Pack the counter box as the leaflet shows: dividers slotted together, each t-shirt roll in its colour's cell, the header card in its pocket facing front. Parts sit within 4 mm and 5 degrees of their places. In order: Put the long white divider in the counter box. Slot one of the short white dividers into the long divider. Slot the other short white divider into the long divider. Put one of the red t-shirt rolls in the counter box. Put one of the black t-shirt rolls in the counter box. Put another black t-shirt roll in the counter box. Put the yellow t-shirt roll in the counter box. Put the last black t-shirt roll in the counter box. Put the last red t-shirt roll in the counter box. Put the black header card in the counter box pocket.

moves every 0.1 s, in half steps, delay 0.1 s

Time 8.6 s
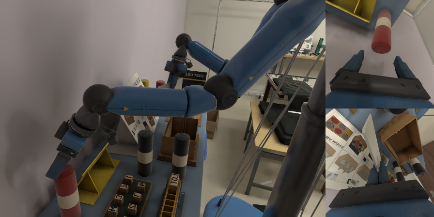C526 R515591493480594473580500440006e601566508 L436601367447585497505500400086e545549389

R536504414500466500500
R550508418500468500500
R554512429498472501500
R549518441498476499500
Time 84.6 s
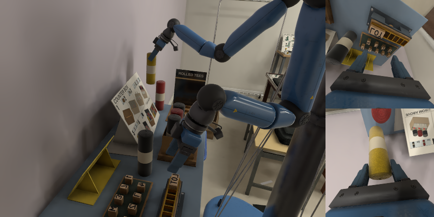C526 R487571580448585507488500401060e582550537 L514605381461592498504500400068e611570407

R520424444500492500500
R527444425500492500500
R531466411500492500500
R533482404498490501500
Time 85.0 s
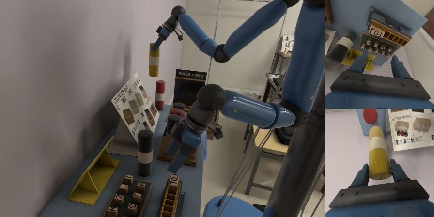C526 R492557567447585504493501400060e581551534 L514605381461592498504500400068e611570407

R536492401498490501500
R538498400500490500500
R536500401500490500500
R535502401500490500500
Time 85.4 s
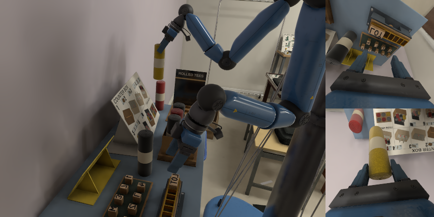C526 R500555545447585500500501400060e587557525 L514605380461592498504500400068e611570407

R536502401499490498500
R536502401498490499500
R535500401498490501500
R533500402500490500500
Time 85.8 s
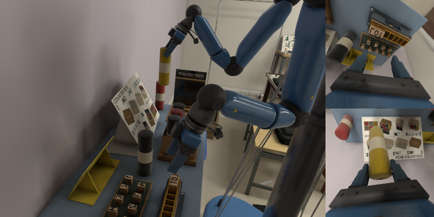C526 R508555524447585496507500400060e593562516 L514605380461592498504500400068e611570407

R535502401500490500500
R534502400498490501500
R536500399498490501500
R538498398500490500500
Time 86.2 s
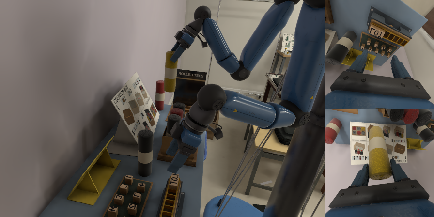C526 R515556502447585493514500401060e599565508 L514605380461592498504500400068e611570407

R536498401499492498500
R536498405499492498500
R536500405500490500500
R537500403498490501500
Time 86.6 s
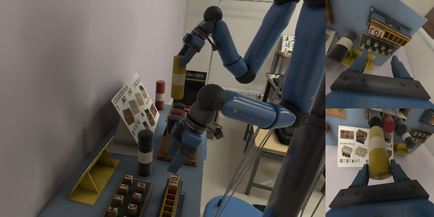C526 R523556481448585490521501402060e603566501 L514605380461592498504500400068e611570407

R537502403498492501500
R536510405500492500500
R533530410500492500500
R530548422498494501500
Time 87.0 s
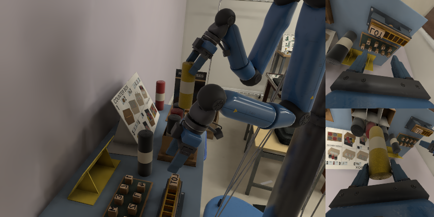C526 R531558459449585487526501404060e607567495 L514605380461592498504500400068e611570407

R522560443498494499500
R512564465499494498500
R507558483500496500500
R505548494
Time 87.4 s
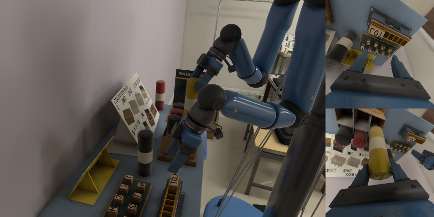C526 R535571448450585484530500405060e615568495 L514605380461592498504500400068e611570407

R502536499500498500500
R502522499
R500510500
hold
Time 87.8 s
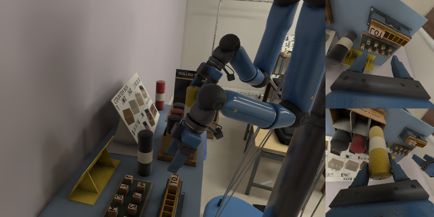C526 R535578448450585484531500405060e619569498 L514605380461592498504500400068e611570407

hold
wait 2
R500500500
R499504498
R501510498
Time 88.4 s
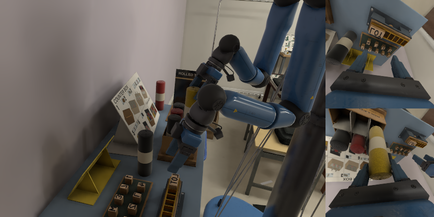C526 R535578448450585484531500405060e619569498 L514605380461592498504500400068e611570407

R501514498
R501520498
R499524498
R502534499
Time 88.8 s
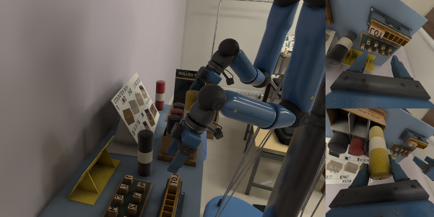C526 R535582447450585484531500405060e621570499 L514605380461592498504500400068e611570407

R504548501
R504560501
R502564501
R502566501
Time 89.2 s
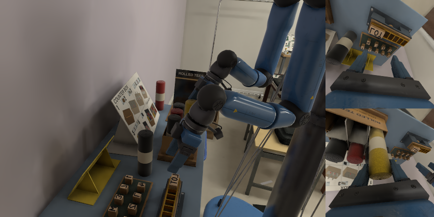C526 R536594447450585484531500405060e624570502 L514605380461592498504500400068e611570407

R501562502
R501554502
R500542500
R498530501
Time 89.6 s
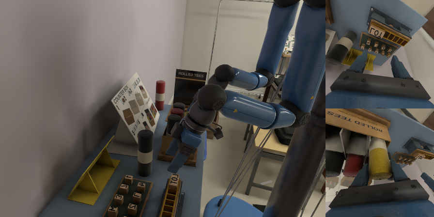C526 R536607447450585484531500405060e628571505 L514605380461592498504500400068e611570407

R498522501
R500514500
R502508499
R502506499
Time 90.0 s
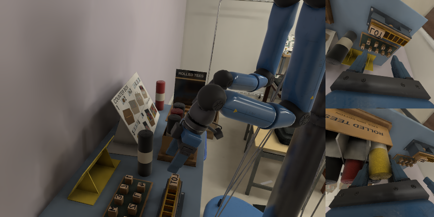C526 R535611447450585484531500405060e628571505 L514605380461592498504500400068e611570407

R502504499
hold
hold
R500502500
hold
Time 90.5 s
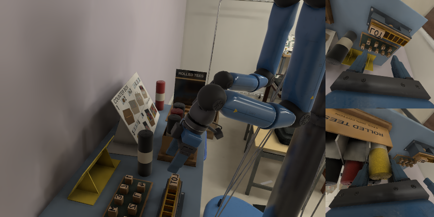C526 R535612447449585484531500405060e628571505 L514605380461592498504500400068e611570407

R500498500
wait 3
R500500500501500502514
R500500500501500502509
R500500500500500500500
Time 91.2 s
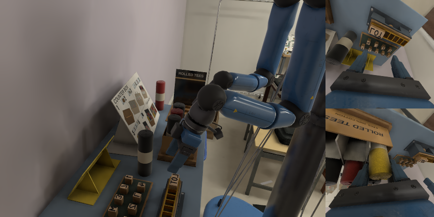C526 R535612447449585484531501405060e628571505 L514605380461592498504500400068e611570407

R500500500
hold
hold
hold
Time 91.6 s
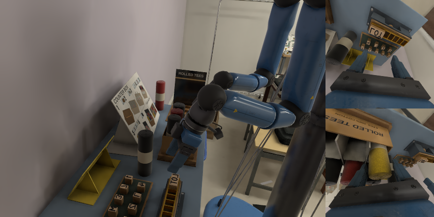C526 R535612447449585484531501405069e628571505 L514605380461592498504500400068e611570407

R500492500
R501482502
R500464500
R499450498499500498517
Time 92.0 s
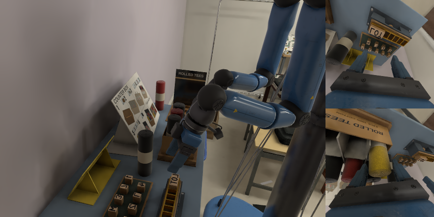C526 R535609447450585484531501405069e628571505 L514605380461592498504500400068e611570407

R492442494
R481444491
R462458478
R441476464
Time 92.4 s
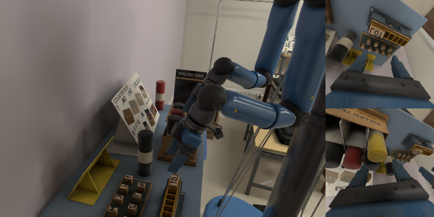C526 R532597446450585483531500405071e624570502 L514605381461592498504500400068e611570407

R424492456
R414504451
R410510446
R410514446
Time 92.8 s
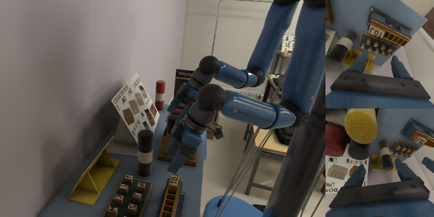C526 R515597436450585484531500405086e610567492 L514605380461592498504500400068e611570407

R418516450
R428514457
R443510465499500502500
R456506472
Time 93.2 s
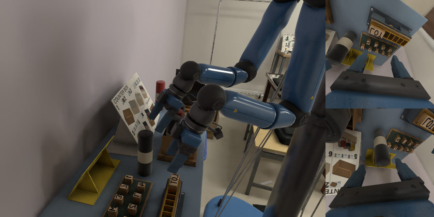C526 R498600425450585484531500405086e594558481 L514605380461592498504500400068e611570407

R471504480
R482502489
R492502494
hold
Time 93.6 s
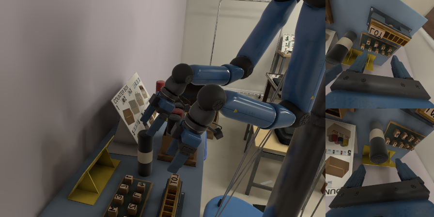C526 R492601421450585484531500405086e588553477 L514605380461592498504500400068e611570407

hold
R500506500
R500516500
R500528500
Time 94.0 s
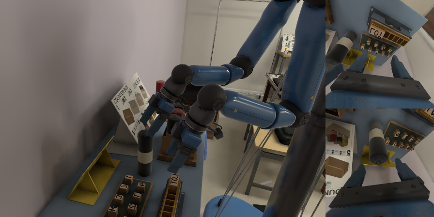C526 R492602421450585484531500405086e587553476 L514605380461592498504500400068e611570407

R500538500
R500540500
R500536500
R500526500
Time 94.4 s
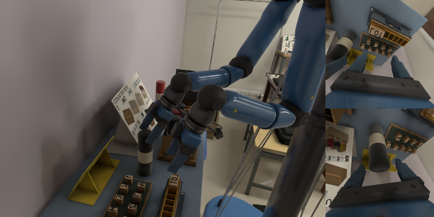C526 R492610421450585484531500405086e587553476 L514605380461592498504500400068e611570407

R502516499500500500460
R500508500
hold
hold
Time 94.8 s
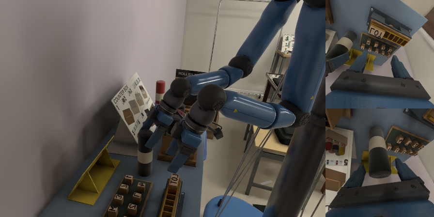C526 R492613421450585484531500405084e586552476 L514605380461592498504500400068e611570407

hold
hold
hold
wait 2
R502490499
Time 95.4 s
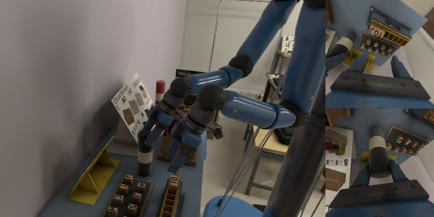C526 R492613421450585484531500405056e586552476 L514605380461592498504500400068e611570407

R502478499
R500464500
R501450502500498500500
R499430502500496500500
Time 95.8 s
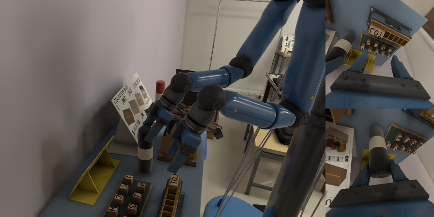C526 R492608421450585483531500405056e587553476 L514605380461592498504500400068e611570407

R498414501500496500500
R499404498500496500500
R502400499500494500500
R506398505500494500500
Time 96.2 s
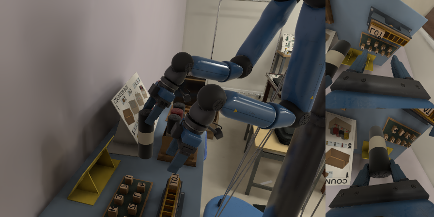C526 R492589421451585482535500406056e586553476 L514605380461592498504500400068e611570407

R512400511500494500500
R518408526500494500500
R526420544500494500500
R538440562500492500500
